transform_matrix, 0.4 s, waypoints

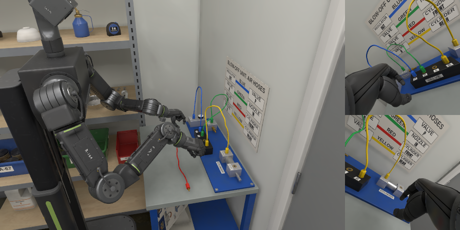R 543 -149 114, 27 4 -96, 94 -23 25, 13, tips 13 21 105, 13 57 105, 5 37 62, -8 34 56, -18 33 50. L 532 107 113, 35 -1 -94, -90 -29 -34, 13, tips 12 -22 105, 13 -57 105, 6 -37 62, -8 -34 55, -18 -32 50. Base. Camera 276 -891 767, 18 85 -50, 97 -22 -3
right matrix: 0.209 0.940 0.269 0.543 0.973 -0.227 0.037 -0.149 0.096 0.254 -0.962 0.114; gripper: 0.013; thumb: 0.013 0.021 0.105; index: 0.013 0.057 0.105; middle: 0.005 0.037 0.062; ring: -0.008 0.034 0.056; little: -0.018 0.033 0.050
left matrix: 0.270 -0.896 0.353 0.532 -0.957 -0.291 -0.007 0.107 0.109 -0.336 -0.935 0.113; gripper: 0.013; thumb: 0.012 -0.022 0.105; index: 0.013 -0.057 0.105; middle: 0.006 -0.037 0.062; ring: -0.008 -0.034 0.055; little: -0.018 -0.032 0.050
base: 0.000 0.000 0.000

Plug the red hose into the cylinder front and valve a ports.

right matrix: 0.204 0.959 0.197 0.490 0.890 -0.097 -0.446 -0.183 -0.409 0.267 -0.873 0.083; thumb: 0.013 0.021 0.104
left matrix: 0.188 -0.950 0.248 0.509 -0.893 -0.060 0.445 0.202 -0.408 -0.306 -0.860 0.080; thumb: 0.013 -0.021 0.105; middle: 0.006 -0.037 0.061; ring: -0.009 -0.034 0.055; little: -0.018 -0.033 0.050
